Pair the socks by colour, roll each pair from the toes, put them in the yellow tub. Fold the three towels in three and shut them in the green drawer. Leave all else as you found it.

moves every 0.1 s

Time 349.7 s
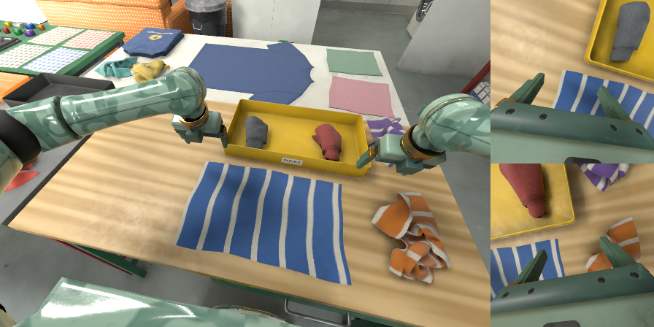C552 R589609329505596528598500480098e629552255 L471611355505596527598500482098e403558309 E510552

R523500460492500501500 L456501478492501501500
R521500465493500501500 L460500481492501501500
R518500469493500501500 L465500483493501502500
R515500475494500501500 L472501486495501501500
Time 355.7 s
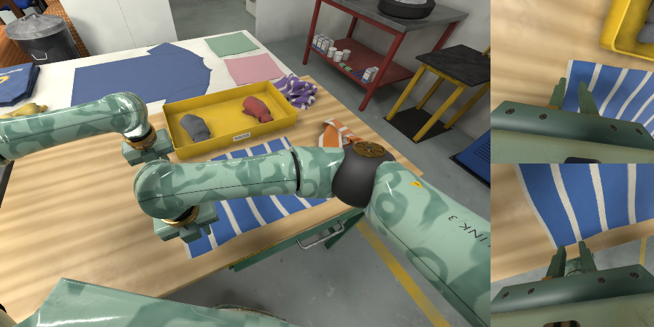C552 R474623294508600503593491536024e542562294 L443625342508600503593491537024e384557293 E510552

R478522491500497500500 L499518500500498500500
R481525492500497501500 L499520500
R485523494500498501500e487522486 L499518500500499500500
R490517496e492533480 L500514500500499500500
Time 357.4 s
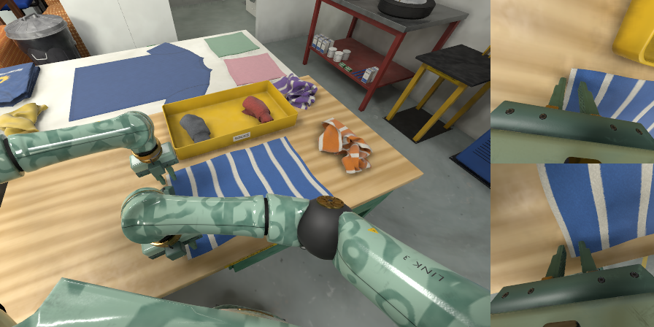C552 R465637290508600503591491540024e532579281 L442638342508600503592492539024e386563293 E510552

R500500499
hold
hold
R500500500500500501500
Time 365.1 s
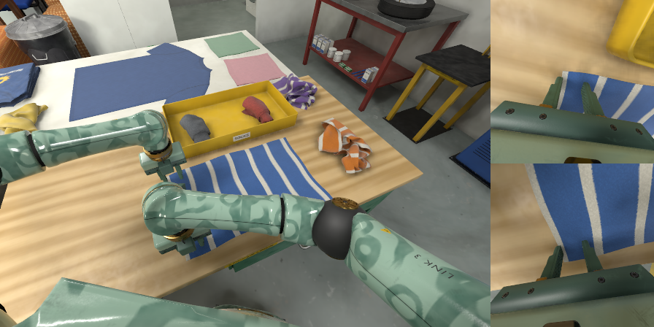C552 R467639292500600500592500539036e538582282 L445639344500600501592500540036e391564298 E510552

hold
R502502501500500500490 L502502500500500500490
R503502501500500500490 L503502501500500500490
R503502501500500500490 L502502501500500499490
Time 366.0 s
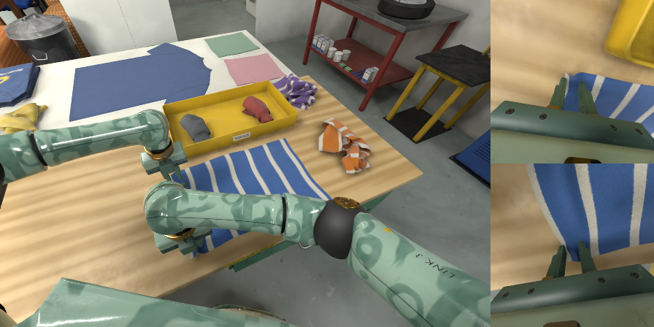C552 R468639292500600500592500540023e539582283 L446638344500600501592500540022e392564298 E510552

R502502501500500500490 L502502500500500500490
R504502502500500500490 L503502501
R503502502500501500497
R502502501
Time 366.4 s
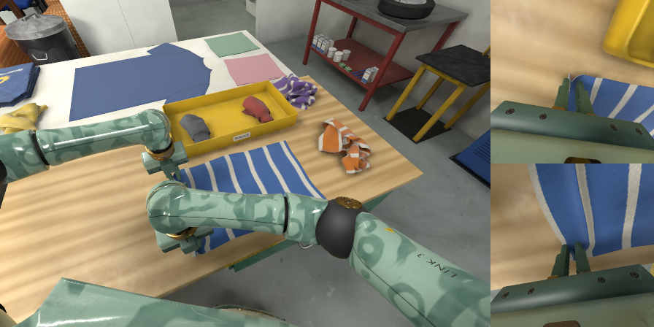C552 R468639293499600500592501539012e540582283 L446638344500600501592500540013e393565299 E510552

L501502500
hold
R502502500500500499494 L501502500500500500494
R503502501500500499494 L502502501500500500494
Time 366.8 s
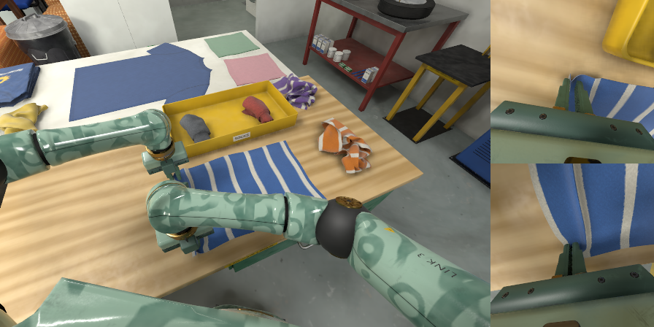C552 R469639293500600500592500539003e540582283 L447638344500600501592500539004e393565299 E510552

R503502501 L503502502500500500494
R503502501500500500500
hold
hold
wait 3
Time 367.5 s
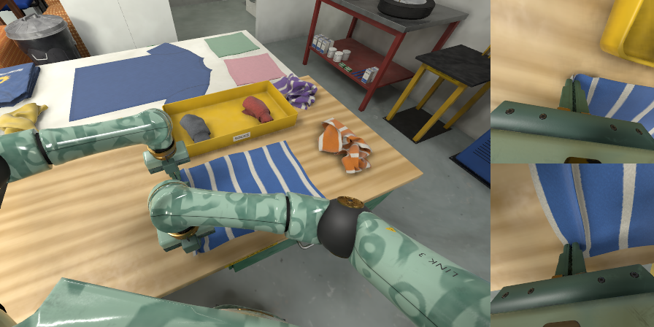C552 R469639293500600500592500539003e541582283 L447638344500600500592500539002e394565299 E510552

R502499500 L501499501
R503496500 L502496501
R504492501500500500495 L503491502
R504489500 L503488502
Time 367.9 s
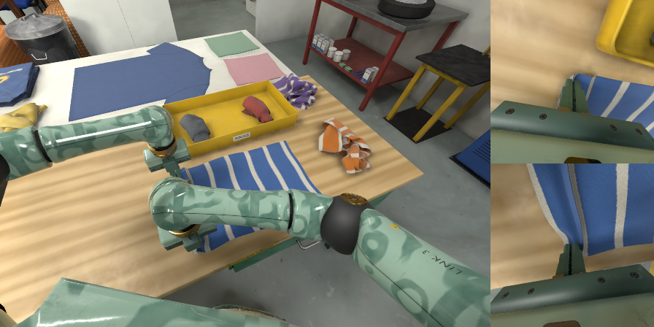C552 R470636294500600500592500539002e542581284 L448636345500600501592500539002e394564300 E510552

R503488500 L503488502
R503488501 L503489501
R503491501 L502491501
R502494500 L502493501
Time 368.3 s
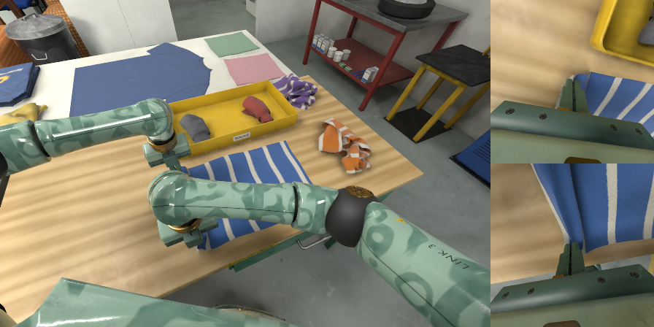C552 R472632294500600500592500539002e543579286 L450632345500600501592500540002e394562301 E510552

R501496500
hold
hold
hold
R503494500499500501500 L503493501
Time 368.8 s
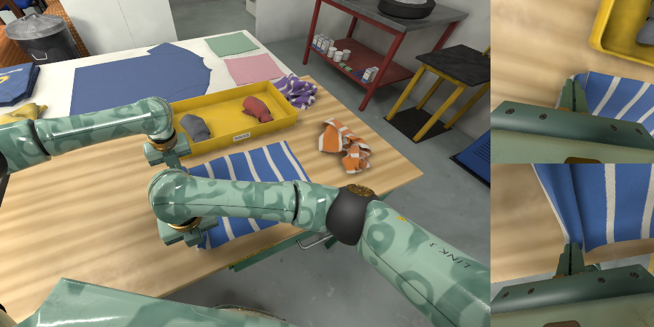C552 R472631294500600500592500539002e544578286 L450631345500600501592500540002e394562301 E510552

R507488502499500503500 L507487503
R511484504498500503500 L511484504
R513483505498500503500e517497505 L513483505
R516483506498500503500 L516483507
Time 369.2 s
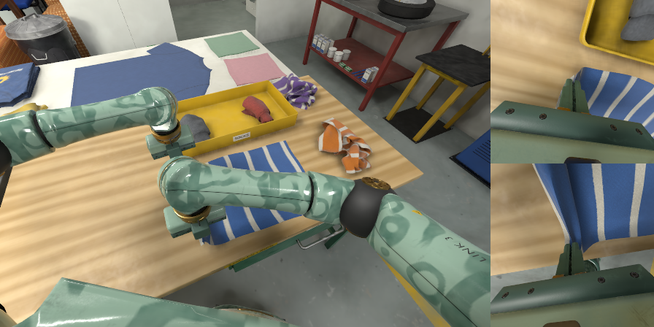C552 R476625296495600498592505539002e550577288 L454625347500600501592500539002e396559304 E510552

R519485507498500503500 L518484508
R523486510 L523485510499500501500
R525487511499500502500 L526486511499500502500
R527489511499500502500 L528488512499500503500
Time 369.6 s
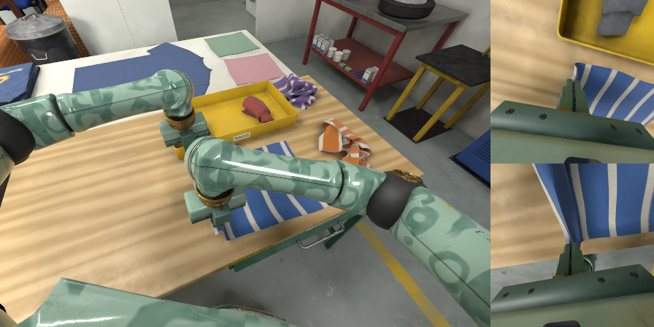C552 R486618300491600497592510539002e561574290 L464618351498600500592502539002e405557310 E510552

R528492511498500502500 L528492512499500503500
R529497512498500503500e529505494 L528498512499500504500
R528503512498500504500 L527503512499500505500
R527508511497499506500 L527506512498500506500
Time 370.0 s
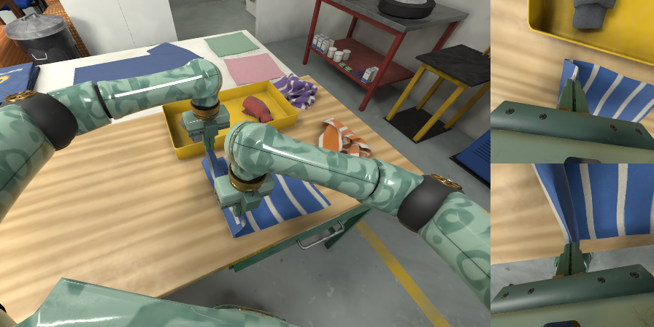C552 R497616305487599495591514538002e574575288 L475617356493600497592508539002e421556317 E510552

R526511510497499506500 L526509511498500506500
R523512509497500506500 L523512510498500506500
R520513508498501505500 L520513509498500505500
R518516507498500505500 L518515508499500505500
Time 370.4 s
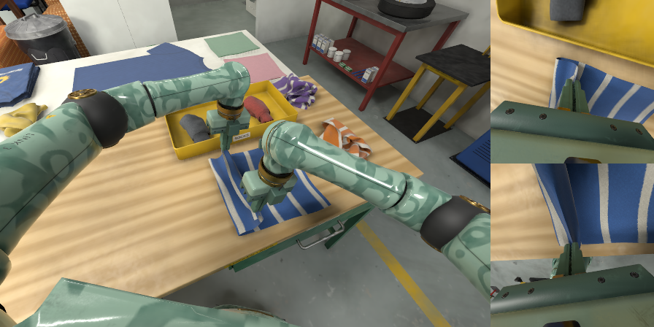C552 R509622310477597490589525538002e584581282 L487622361483598492590519539002e441557319 E510552

R516518506498500505500 L516518507499500505500
R514519506498500504500e507514485 L514519506499500504500
R513519505498500503500e504513486 L513518506500500503500
R509515503499500503500 L510515506500500503500
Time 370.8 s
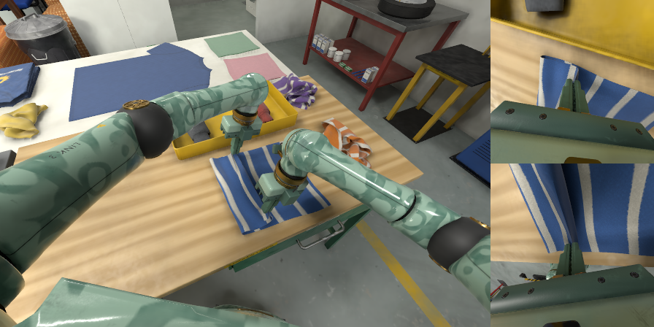C552 R515630313470595487587532537002e587587275 L493630364477597490589525538002e462560315 E510552

R506511502 L506511503
R504506501 L502505500501500501500
R500502500
hold
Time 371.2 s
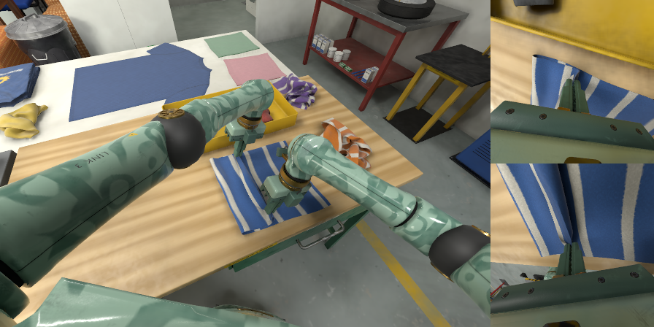C552 R517634314469594487586534537002e588588273 L495634364475596489588527538002e473560310 E510552

hold
hold
hold
hold
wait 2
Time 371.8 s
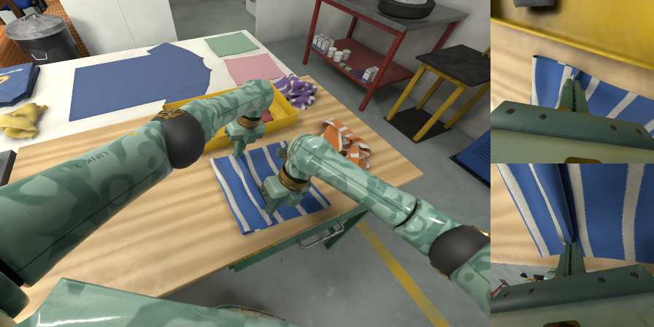C552 R517634314469594487587534537002e588588273 L495634365475596490588527538002e473560310 E510552

R497497497499500502500 L498497498500500502500e494501503
R493495496498500503500 L494495496499500503500e485501507
R491494495498500504500 L492495495498500503500e484501507
R491494494498500504500 L492495496498500504500e490501503
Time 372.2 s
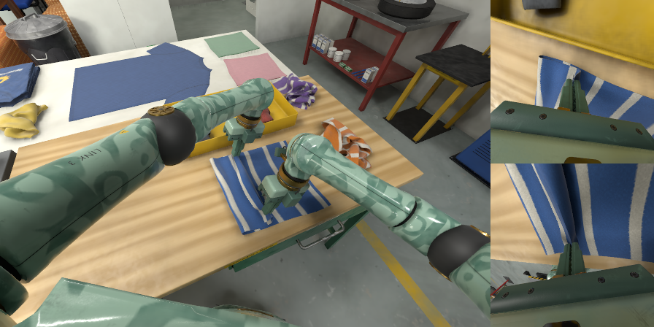C552 R515632312465593485585538536002e588588273 L493632363472595488587531538002e468560313 E510552

R493497494498500503500 L493496495499500504500e496502502
R494499495499500503500 L494498495499500504500e501500499
R493501496499500503500 L494501495498500504500e507500497
R494502496499500502500 L495502496498500504500e510501496
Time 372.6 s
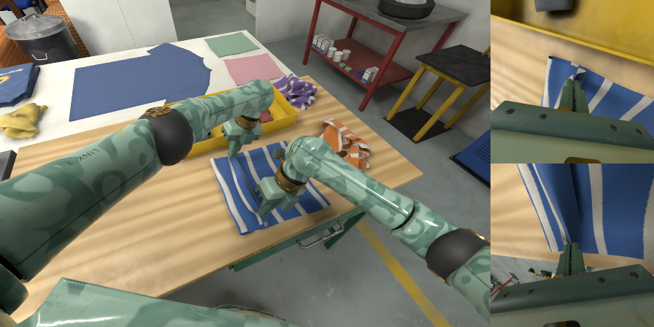C552 R511632311461591483583542536002e587590273 L490632362466593486585537537002e468561313 E510552

R496503497 L497502498499500503500
R497502497500500501500 L498502498499500502500
R498501498 L498501498
hold
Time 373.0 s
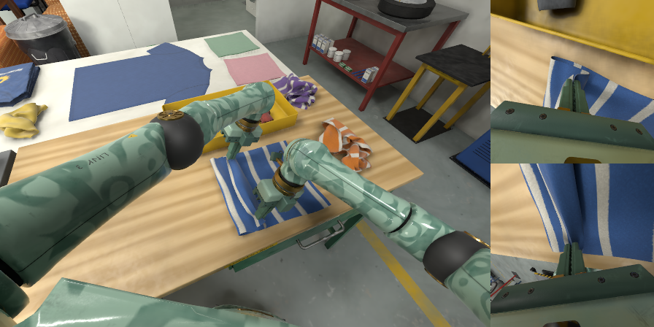C552 R510632309460590483583544535002e586591272 L489632361463592484584540536002e472561311 E510552

hold
hold
hold
R500500499500500500538 L500499500500500500538
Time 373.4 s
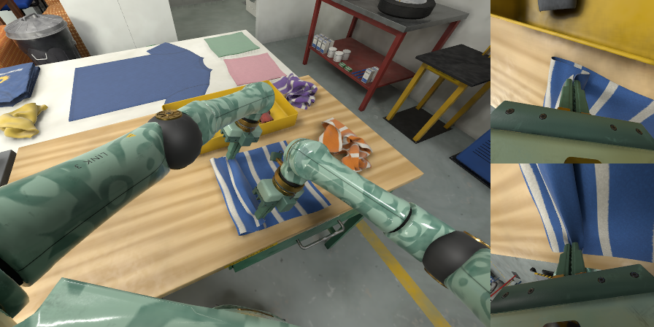C552 R510632310460590483583544535002e586591272 L489632361463592484584540536002e472561311 E510552

hold
hold
hold
L500500499
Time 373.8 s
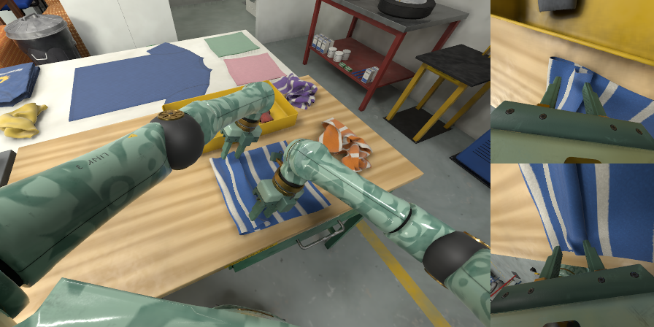C552 R510633309460590483583544535040e586591272 L489632361463592484584540536040e473561310 E510552

hold
hold
hold
R504496501500500498500 L504497501501500498500
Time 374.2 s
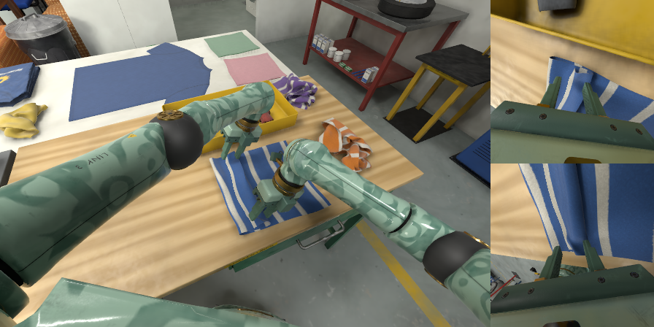C552 R510632309460590483583543535040e586591272 L489632361463592485584540536040e472561311 E510552

R507493503501500496500 L507493503502500496500
R509490504503500495500 L508490504503500495500
R510488504503500494500 L508488503503500494500
R509486503503500493500 L505486501503500493500
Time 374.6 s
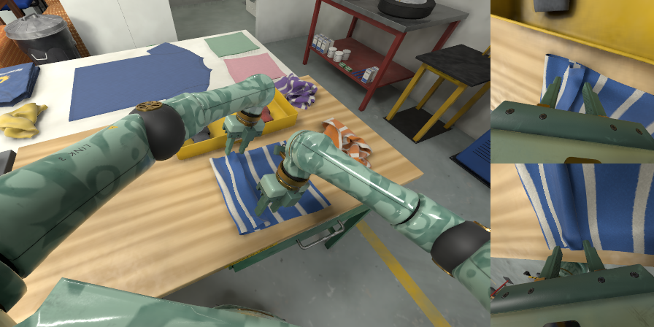C552 R514628311468594487586535537040e588587275 L493628362471595489587531538040e464559314 E510552

R508484502503500493500 L502484500503500492500
R507480502503500492500 L501480499503500491500
R507478501503500492500 L501477498503500491500
R507476501503500492500 L501477497503500492500
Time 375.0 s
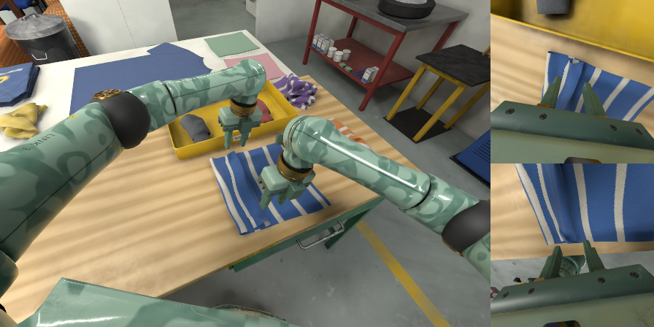C552 R518619312479597491590523538040e590579280 L493619362483598494590518539040e449557318 E510552

R506477500503500493500 L501477496503499492500
R505481499502499494500 L500480497502499493500
R503486499501499495500e499488507 L499486498501500495500
R502492500 L500493498
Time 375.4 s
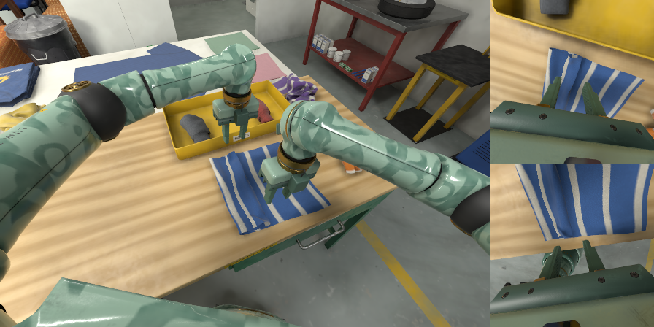C552 R520612312487599494591514539040e591571285 L493612361492600497591508540040e440554320 E510552

hold
L501499499500500500500
hold
hold
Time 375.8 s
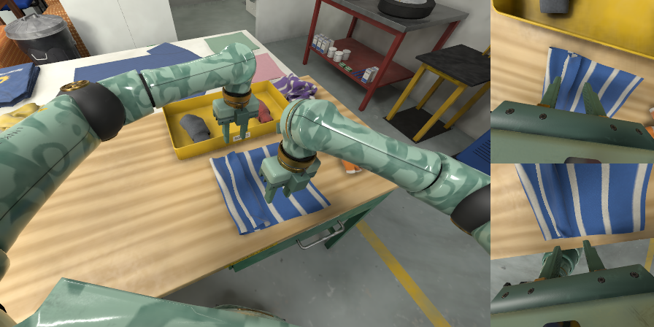C552 R520612312487599494591514539040e591571285 L493611361492600497591508540040e439554320 E510552

R493503499501500499460 L497504499501500499460
R487507498502500497500 L494508497
R482510498502500496500 L491510496501500498500
R481512498502500496500 L491512496501500497500
